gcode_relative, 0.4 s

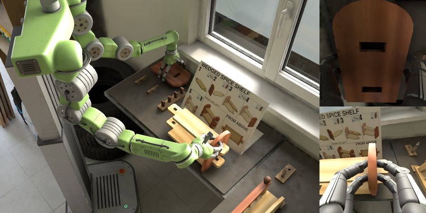R 588 -294 1017, 67 49 -56, 53 -84 -10, 11, tips 19 -14 145, 18 13 145, -18 14 145, -18 -14 145. L 536 376 846, 1 -3 -100, -86 -51 1, 126, tips 19 84 141, 18 -84 141, -18 -84 141, -18 83 141. Base. Camera 245 -1096 2201, 9 67 -74, 98 -17 -3

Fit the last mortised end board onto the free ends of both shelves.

T1 G91 G1 X0.0 Y0.0 Z0.0 A0.0 B0.0 C0.0 S0.0
T2 G91 G1 X-0.7 Y-0.3 Z-1.7 A0.0 B0.0 C0.0 S123.8
T2 M100 (thumb) 0.0 -11.1 4.6
T2 M100 (index) 0.0 3.9 1.5
T2 M100 (middle) 0.0 3.8 1.5
T2 M100 (ring) 0.0 -8.9 4.3
